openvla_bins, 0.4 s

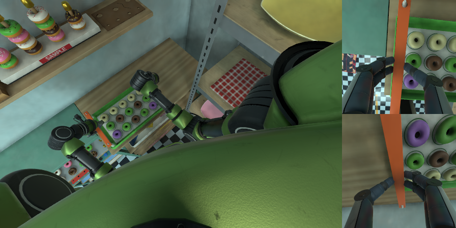R -126 -166 854, -17 14 98, -74 63 -22, 17, tips 0 -17 144, 12 16 146, -12 17 146. L -420 81 768, -17 14 98, 74 -63 22, 17, tips 0 17 145, 12 -17 146, -12 -17 146. Base. Camera 848, 0 -33 -94

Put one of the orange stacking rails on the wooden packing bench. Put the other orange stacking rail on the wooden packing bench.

128 120 110 128 128 128 4 128 128 128 128 128 128 128 128 128 129 121 110 128 128 128 4 128 128 128 128 128 128 128 128 128 128 128 128
